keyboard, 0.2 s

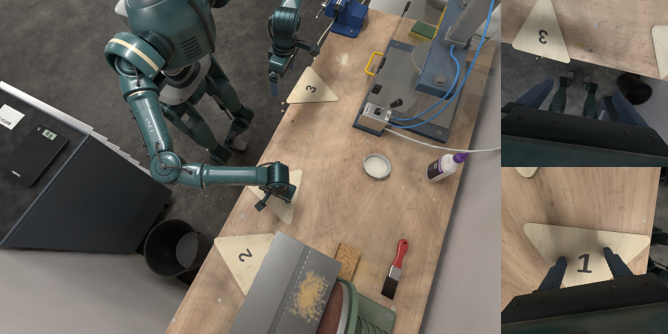R 21 854 217, 0 100 0, -90 0 44, 70. L 50 663 560, 0 100 0, -47 0 -88, 110. Camera 1752, -8 93 36, 100 8 0

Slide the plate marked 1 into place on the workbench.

R> a3 s6 e1
